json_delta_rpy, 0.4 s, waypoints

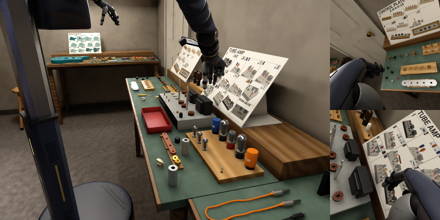R 427 -476 221, 0 0 -100, 97 25 0, 69, tips 15 5 124, 24 88 125, 6 89 125, -10 40 67, -22 39 60. L 459 329 454, 0 0 -100, -100 0 0, 96, tips 15 12 123, 21 -106 124, 4 -106 125, -13 -107 122, -28 -104 102. Base. Camera -291 -955 450, 64 66 -38, 72 -69 0

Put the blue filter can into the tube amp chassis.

{"right": {"position": {"x": -6.7, "y": -33.8, "z": -50.7}, "rotation": {"roll": -0.1, "pitch": -0.2, "yaw": 3.2}, "grip": 0.59, "thumb": {"thumb_x": 0.0, "thumb_y": 6.3, "thumb_z": 0.0}, "index": {"index_x": 0.0, "index_y": -7.2, "index_z": 0.0}, "middle": {"middle_x": 0.1, "middle_y": -7.6, "middle_z": 0.0}, "ring": {"ring_x": -0.1, "ring_y": 0.1, "ring_z": -0.2}, "little": {"little_x": 0.4, "little_y": -0.1, "little_z": -0.6}}, "left": {"position": {"x": 0.2, "y": 0.4, "z": -0.2}}}
